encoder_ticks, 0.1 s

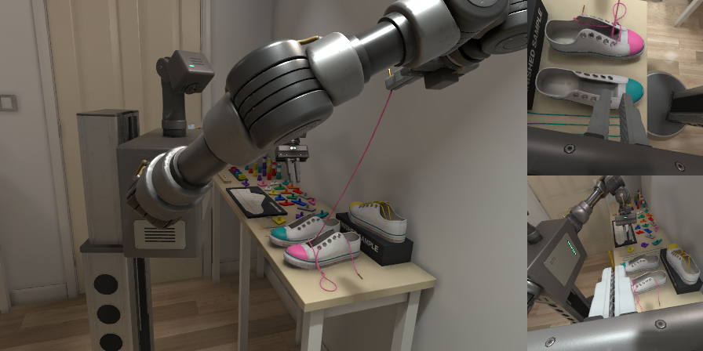R joints 138 45 -117 61 -24 102 -93, 503 -296 530, -25 89 -38, 96 27 0, 2. L joints 119 58 -94 131 -56 27 97, 415 193 215, 8 -58 -81, -99 -13 0, 12. Torso joints 608. Base. Camera 228 -906 507, 7 97 -25, 100 -6 4
3623,2558,721,2743,1769,3209,989,2,3407,2710,977,3543,1411,2353,3148,12,608,0,0,2048

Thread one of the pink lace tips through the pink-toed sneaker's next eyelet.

3645,2561,720,2838,1759,3126,992,0,3407,2711,977,3543,1411,2353,3148,12,608,0,0,2048
